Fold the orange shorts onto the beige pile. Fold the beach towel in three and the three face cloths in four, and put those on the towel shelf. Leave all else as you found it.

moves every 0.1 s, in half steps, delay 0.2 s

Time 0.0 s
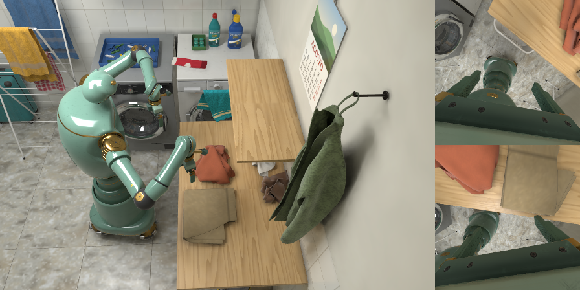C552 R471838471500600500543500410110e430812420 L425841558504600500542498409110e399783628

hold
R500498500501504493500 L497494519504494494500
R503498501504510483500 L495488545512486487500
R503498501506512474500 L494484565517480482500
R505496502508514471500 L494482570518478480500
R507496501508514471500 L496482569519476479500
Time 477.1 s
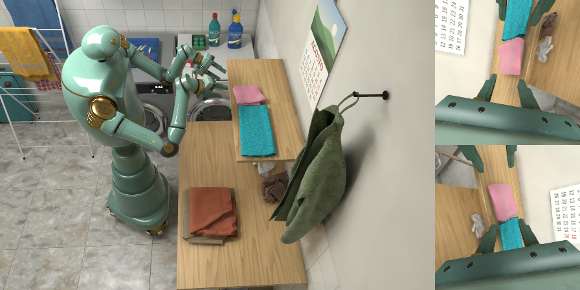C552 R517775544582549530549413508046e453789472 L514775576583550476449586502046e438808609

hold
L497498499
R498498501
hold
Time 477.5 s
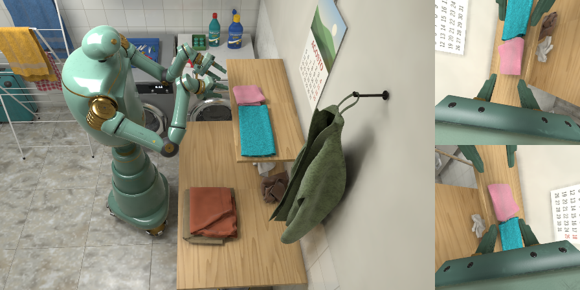C552 R517774544582549530549413508046e453789472 L514775575583550476449586502046e438808609

L497498499
hold
hold
B500494500
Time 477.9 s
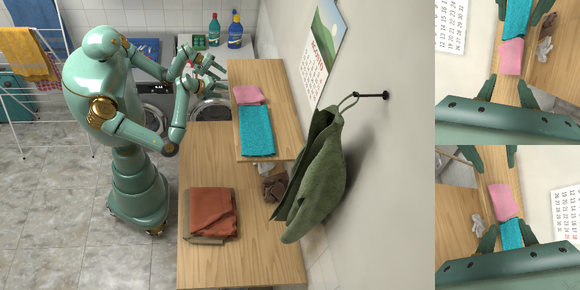C552 R517774544582549530549413508046e453789473 L514775575583550476449586502046e438807609

R500500500 B501483500
B502471501
B502462501
B502458501
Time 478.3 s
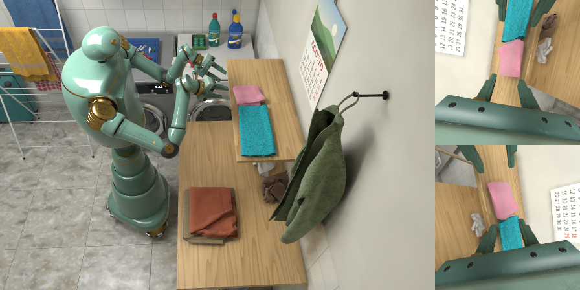C552 R517774541582549529549413508046e453789469 L514775572583550476449586502046e438807606

B502461501
B501468501
B501480501
hold
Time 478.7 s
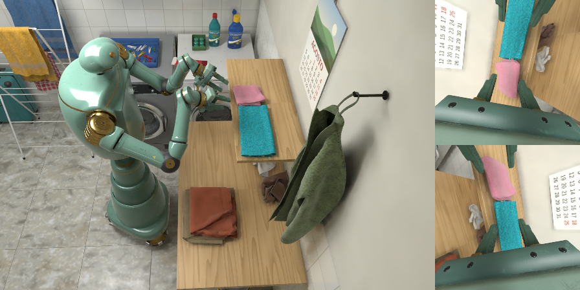C552 R519775521582549530549413508046e455789450 L516775552583550477449586502046e440807586

hold
hold
hold
hold
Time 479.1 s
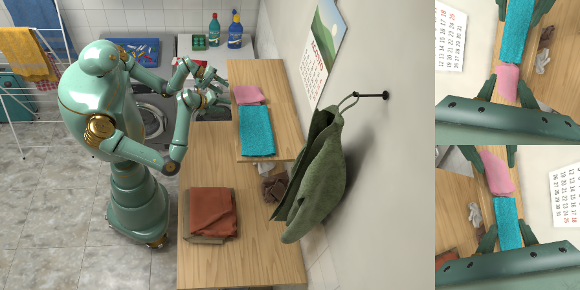C552 R520774520582549530549413508046e456789448 L516775552583550476449586502046e440807584

hold
hold
hold
R498500501 L498500501
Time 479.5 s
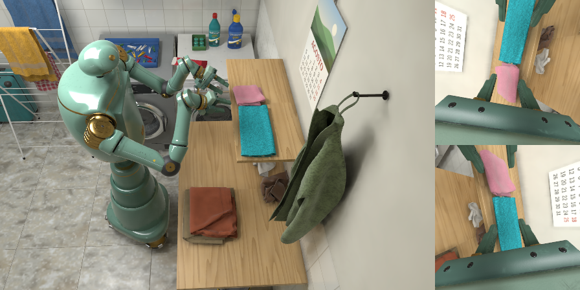C552 R519774520582549530549413508046e456789448 L516775551583550476449586502046e440807584

R499508498e501506497 L499506498e502506506
R499518498e503514497 L499518498e504516509
R500526500e505524496 L500528500e506526508
R501534502e506532498 L501534502e506534508
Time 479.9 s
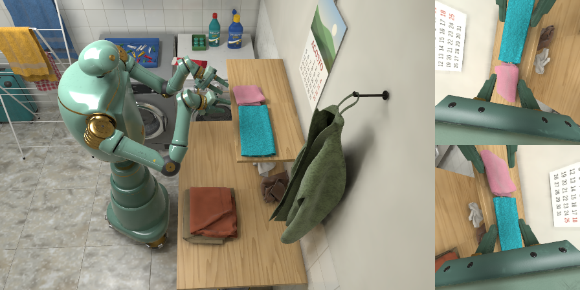C552 R519776520582549530549413508046e456789448 L516776551583550476449586502046e440808585

R501544502e505538496 L500542500e504540509
R500550500e502544495 L500552500e500546511
R497548499e502544495 L500550500e502546510
R498546501e505544496 L498546501e503544507
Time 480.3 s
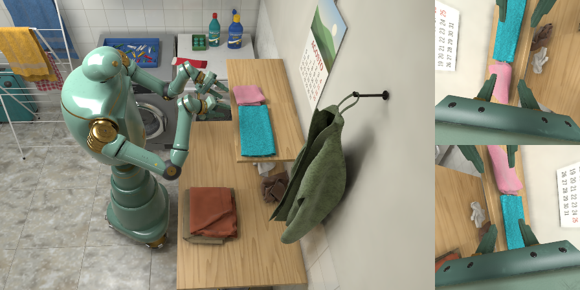C552 R520784520582549530549413508046e457796447 L517784551583550476449586502046e441815587

R500542500e506542498 L498542501e506542504
R500542500e506542500 L500542500e506544504
R500542500e507542497 L500542500e508542503
R500544500e507542497 L500544500e508544503
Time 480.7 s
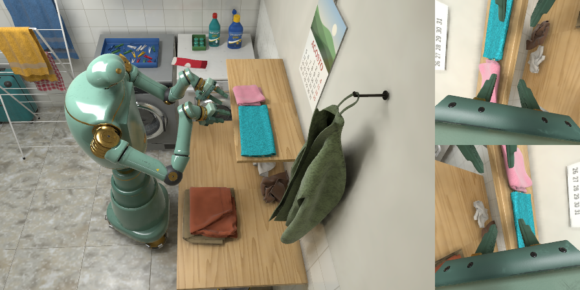C552 R520794520582549530549413508046e457805446 L517795551583550476449586502046e441825589

R498546501e508546499 L500546500e508546503
R498542501e509544501 L500542500e509544501
R500542500e508544499 L498542501e509544501
R499544498e508546499 L497544499e507546501
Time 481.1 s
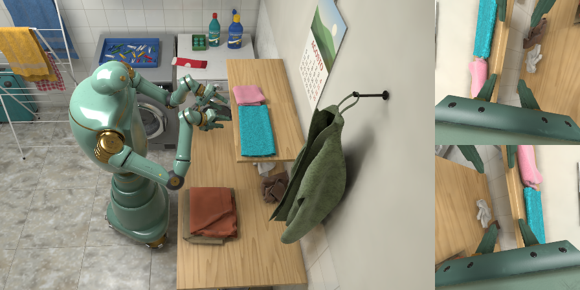C552 R520804520582549530549413508046e459815446 L517804551583550476449586502046e443835590

R500542500e509544501 L500542500e509544501
R500540500e511542500 L500542500e509544501
R498544501e510544498 L500544500e509546501
R498544501501500502500e510544498 L500542500e511546500
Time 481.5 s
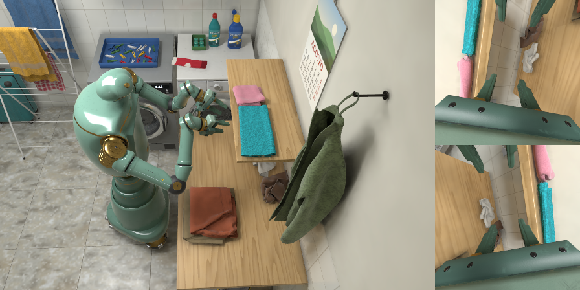C552 R520813520582549530549413508046e461824446 L517813551583550476449586502046e444844590

R500542500e511544500 L498542501e510544498
R500540500e513542499 L498540501501500502500e510544498
R498540501e513542499 L498540501e511544500
R498542501e513542499 L500540500e511546500
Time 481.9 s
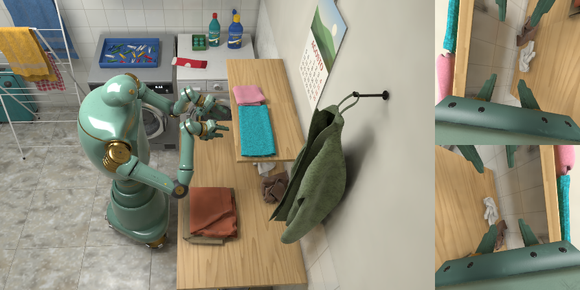C552 R520824520581550530550414508046e464836445 L517824551583550477449586502046e447857590

R500540500e513542499 L500542500e509546501
R499538498e513540499 L499540498e511544500
R497536499e514538497 L497536499e511544500
R498534501499500498500e516534498 L497532499499500498500e514542498
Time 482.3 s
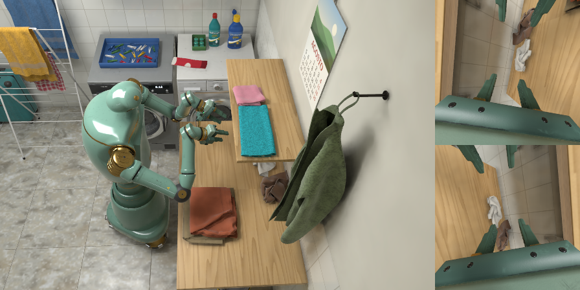C552 R520832520581550530550414508046e466845445 L517833551583551477449586502046e449866590

R498526501e520530501 L498524501e518538492
R497516499e515518500 L498516501e515524494
R497504499e507504497 L497506499e507508501
hold
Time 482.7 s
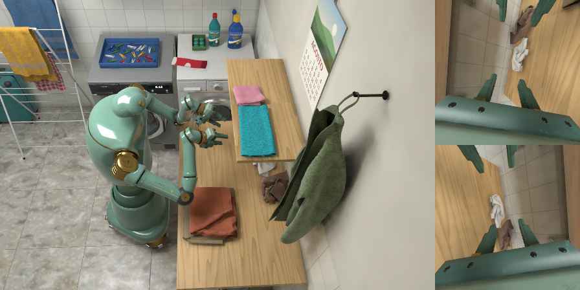C552 R520838520582549530549413508046e469850445 L517838551583550476449586502046e452873590

hold
hold
L500502500
hold
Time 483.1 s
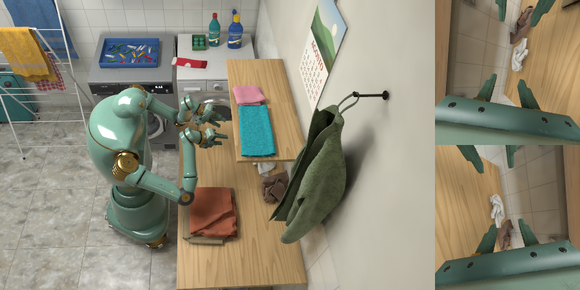C552 R519838520582549530549413508046e470850445 L516838551584550476449586502046e453874590

Re505478485
R498500501e507452469
Re506436463
Re505434465
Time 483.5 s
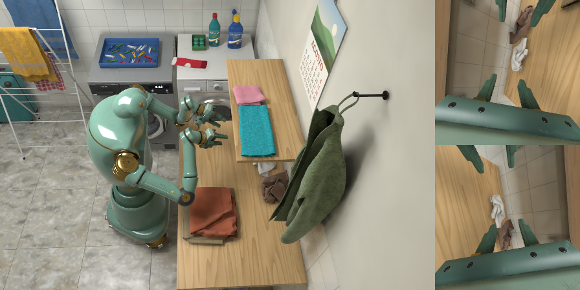C552 R519838520582549530549413508046e470849443 L516838551583550477449586502046e453874590

Re503440471
hold
hold
hold
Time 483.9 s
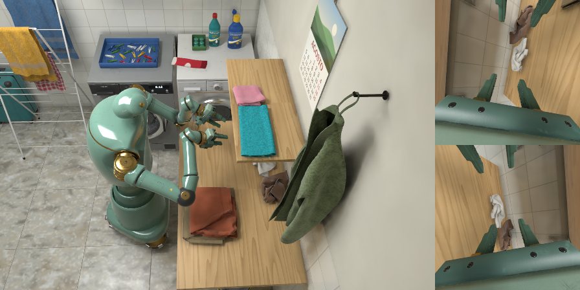C552 R520838520582549530549413508046e471836437 L516838551583550476449586502046e453874590

hold
R511514500509508505500
R521530498520518511504
R525538498523522514500
R524538496523520514500
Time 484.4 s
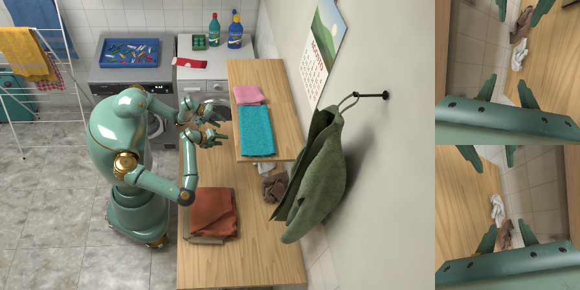C552 R520839520582549529550414505046e471836436 L516838551583550476449586502046e453874590

R524538496522520512500
R524536495522522512500
R523536497523522514500
R523538497523520514500
